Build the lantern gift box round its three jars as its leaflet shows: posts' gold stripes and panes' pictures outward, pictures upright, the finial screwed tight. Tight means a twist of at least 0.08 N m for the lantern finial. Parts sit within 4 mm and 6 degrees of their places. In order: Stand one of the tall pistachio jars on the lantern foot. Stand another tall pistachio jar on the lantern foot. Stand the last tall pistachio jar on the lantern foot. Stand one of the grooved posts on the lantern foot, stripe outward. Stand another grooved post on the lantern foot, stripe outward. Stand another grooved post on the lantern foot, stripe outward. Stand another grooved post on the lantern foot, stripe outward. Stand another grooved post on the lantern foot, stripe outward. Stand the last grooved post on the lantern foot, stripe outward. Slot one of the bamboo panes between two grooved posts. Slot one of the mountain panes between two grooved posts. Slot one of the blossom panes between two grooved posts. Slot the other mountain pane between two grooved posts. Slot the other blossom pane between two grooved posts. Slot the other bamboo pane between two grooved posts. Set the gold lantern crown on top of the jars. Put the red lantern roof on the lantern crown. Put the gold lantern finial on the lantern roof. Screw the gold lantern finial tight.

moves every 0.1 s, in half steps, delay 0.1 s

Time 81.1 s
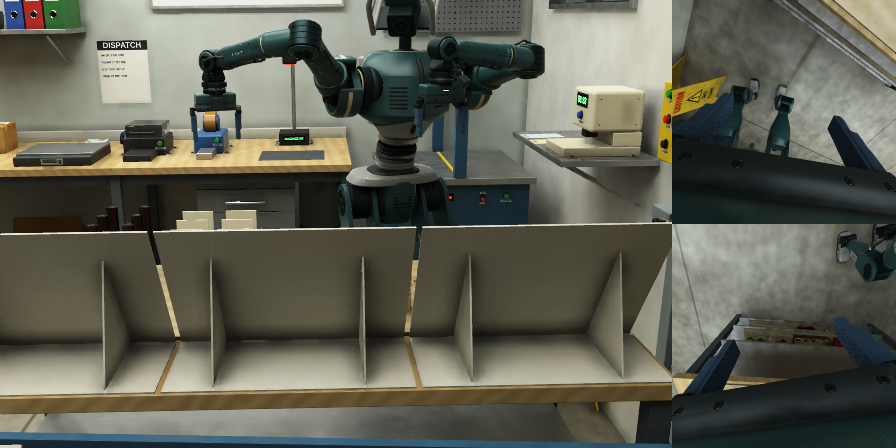C517 R417588770500600500595500531110e482519734 L570580727500600501405500468110e634536765

hold
R500494500 L500494500
R500482500e500482500 L500482500e500482500
R500464500e500464500 L500464500e500464500
R500452500e500454500 L500452500e500454500
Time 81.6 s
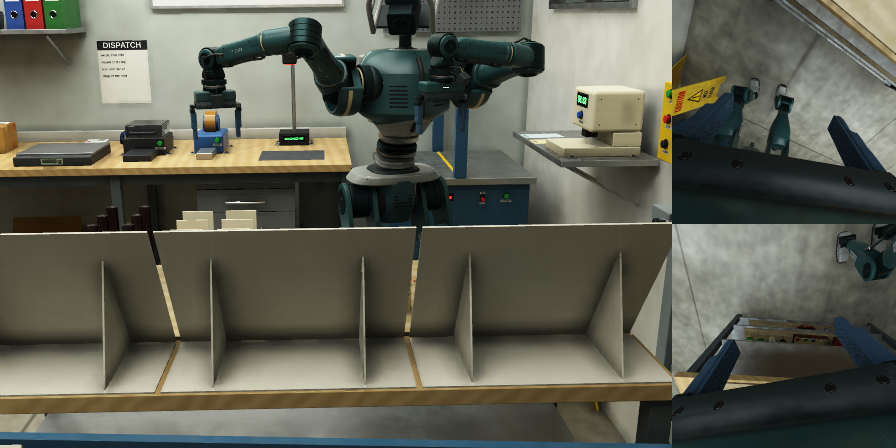C517 R417584770500600500595500531110e482515734 L570576727500600501405500468110e633532765

R500448500e501454501 L500448500e499452501
R500454500e501458501 L500454500e500456500
R500460500e500460500 L500460500e500460500
R500468500e499462499 L500468500e501464499
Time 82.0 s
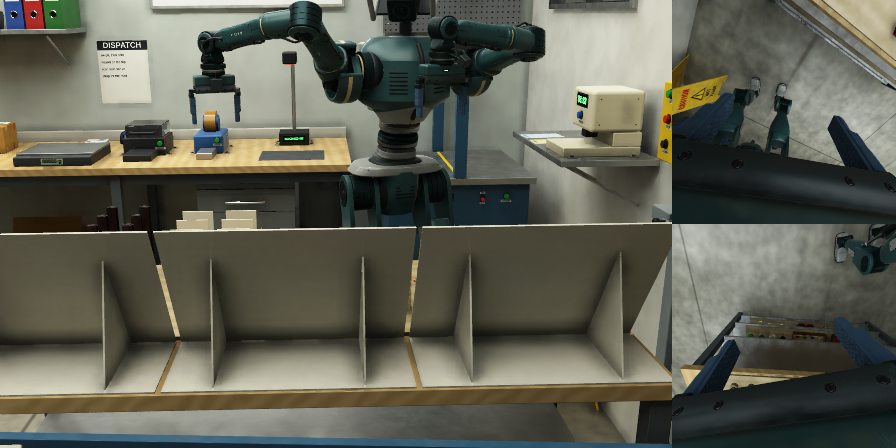C517 R417574770500600500595500531110e482505734 L570566727500600501405500468110e633522765

R500480500e496470498 L500480500e501472499
hold
hold
hold
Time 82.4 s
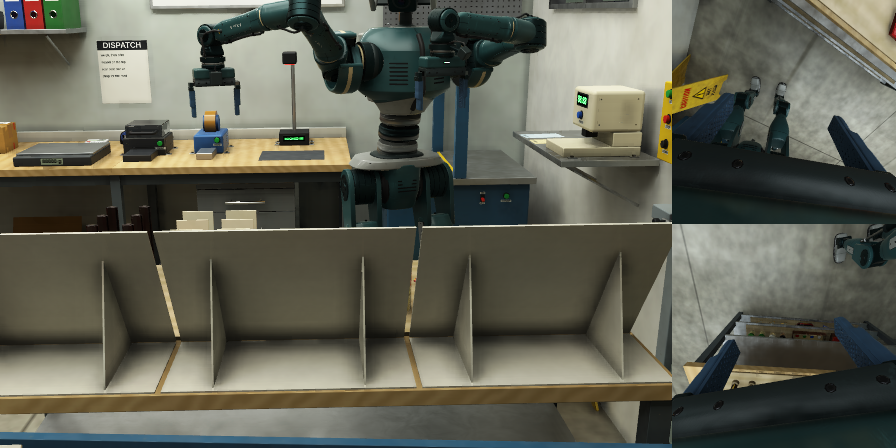C517 R417572770500600500595500531110e482501734 L570563727500600501405500468110e634519765

hold
hold
B501499499
B504496497
B508492495
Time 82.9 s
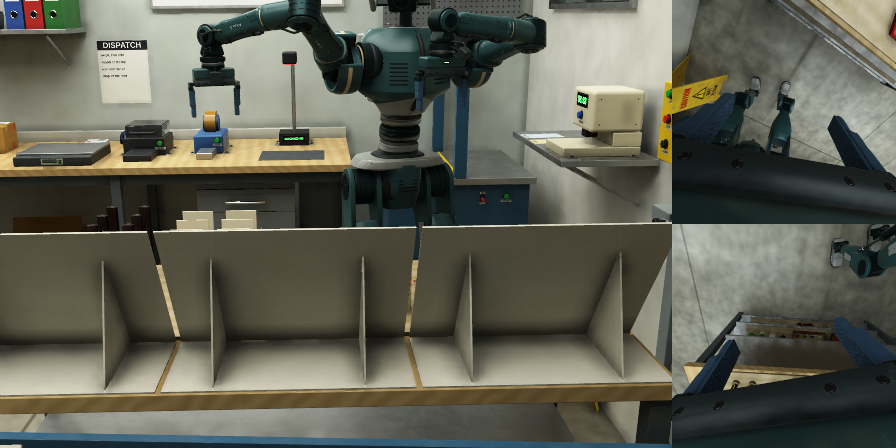C517 R417571770500600500595500531110e481501733 L569563726500600500405500468110e633519763

B513487492
B518482489
B522478486
B525474484
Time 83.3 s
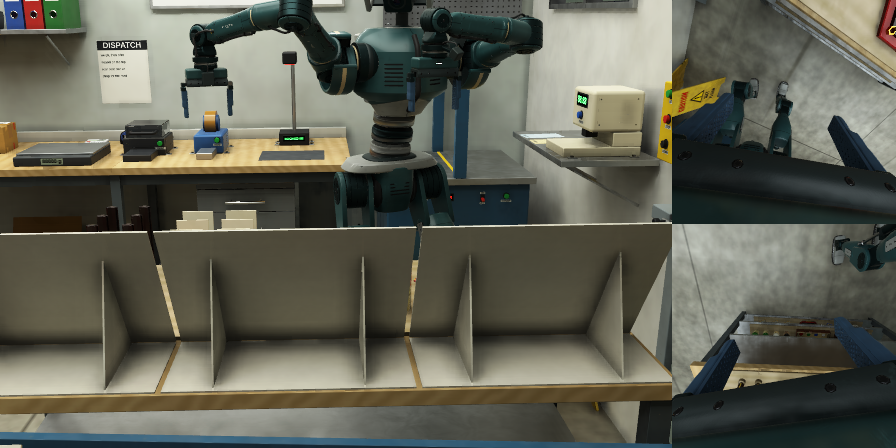C517 R412571766500600500596500529110e476501729 L563563718500600500404500470110e629519756

B528471481
B531468479
B533466478
B535464478
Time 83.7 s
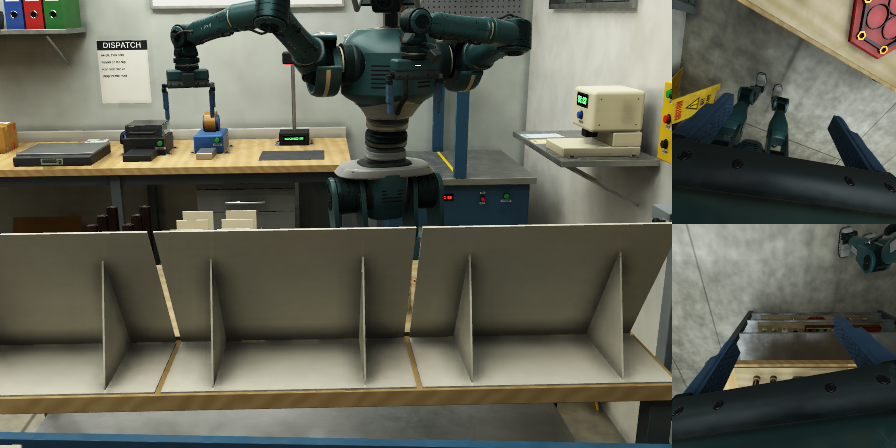C517 R398571757500600500597500522110e459501715 L546563699500600501403500477110e613519731

B537463476
B537462475
B537461475
B537461476
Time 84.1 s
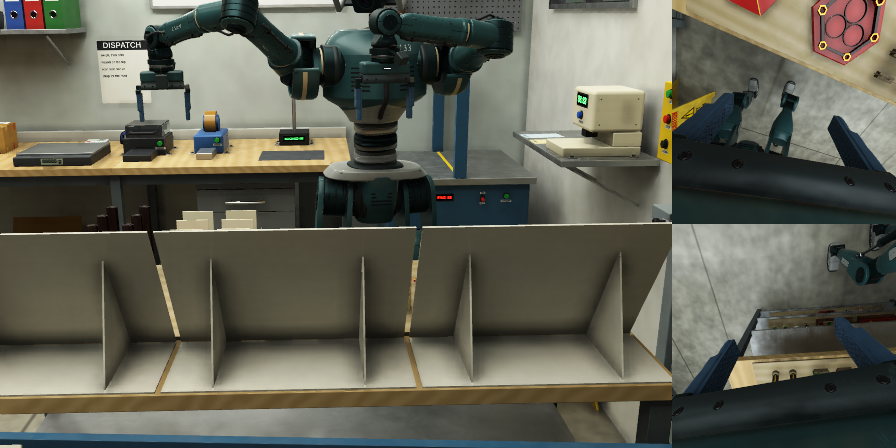C517 R384571749500600500599500516110e445501705 L528563682500600501401500483110e599519713

B537462476
B535464477
B533466478
B531469480
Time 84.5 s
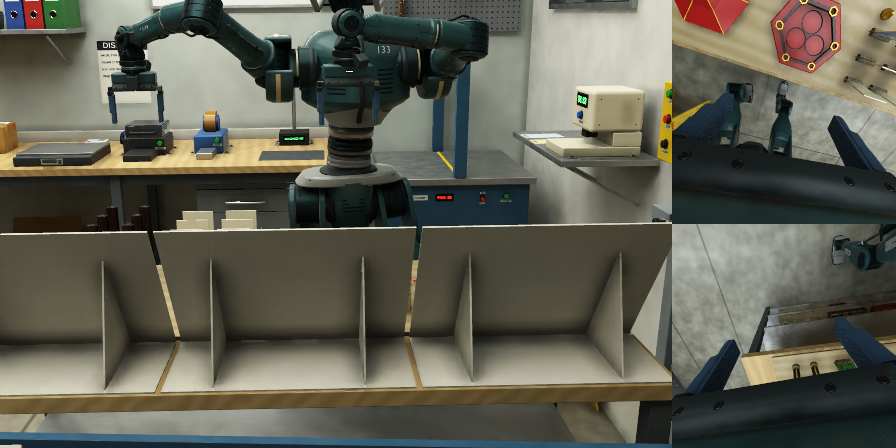C517 R366571740500600500600500508110e421501691 L504563663500600501400500491110e575519685

B529471481
B525474484
B522478486
B518482488
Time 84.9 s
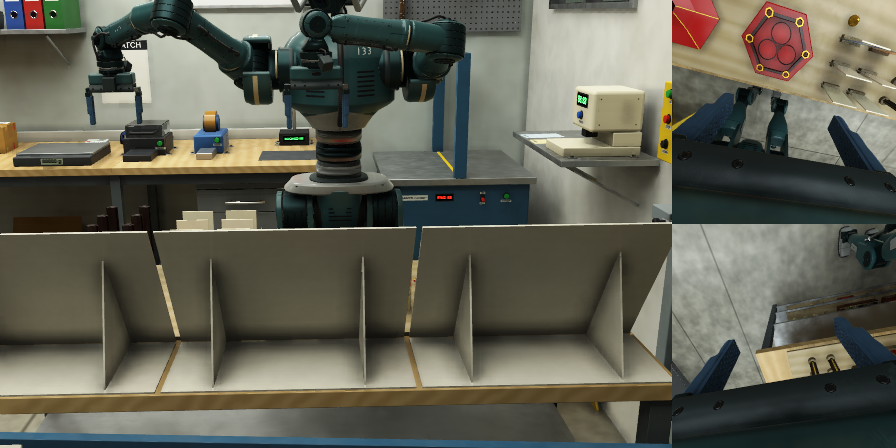C517 R356571736500600500600500504110e409501685 L490563652500600501400500495110e563519672

B513486491
B509491494
B505496497
hold
